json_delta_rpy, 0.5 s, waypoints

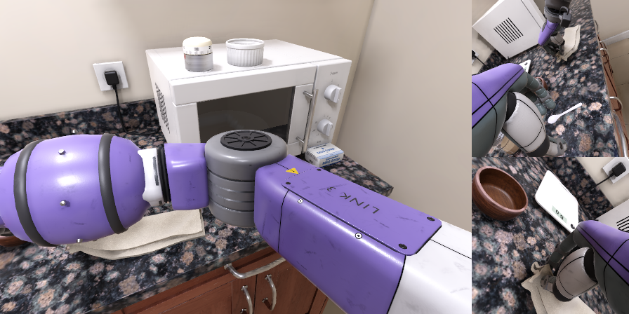R 550 101 51, 3 -21 -98, 99 -9 5, 0, tips 17 44 122, 21 60 125, 4 57 125, -12 53 122. L 480 408 153, 3 -6 -100, -42 90 -7, 44, tips 15 -17 124, 21 -77 125, 4 -76 126, -13 -77 122. Camera 169 -37 414, 75 -35 -56, -42 -91 0

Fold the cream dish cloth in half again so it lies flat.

{"right": {"position": {"x": -0.5, "y": -9.7, "z": 16.5}, "rotation": {"roll": 10.2, "pitch": -0.6, "yaw": -0.1}, "thumb": {"thumb_x": 1.1, "thumb_y": 19.8, "thumb_z": -9.7}, "index": {"index_x": -1.3, "index_y": -17.7, "index_z": -7.0}, "middle": {"middle_x": 0.6, "middle_y": -7.6, "middle_z": -3.7}, "ring": {"ring_x": 0.0, "ring_y": 0.6, "ring_z": -0.1}}, "left": {"position": {"x": 0.1, "y": 0.1, "z": -0.1}, "thumb": {"thumb_x": 0.1, "thumb_y": 0.1, "thumb_z": 0.0}, "index": {"index_x": 0.0, "index_y": -0.1, "index_z": 0.0}, "ring": {"ring_x": 0.0, "ring_y": 0.1, "ring_z": 0.0}}}
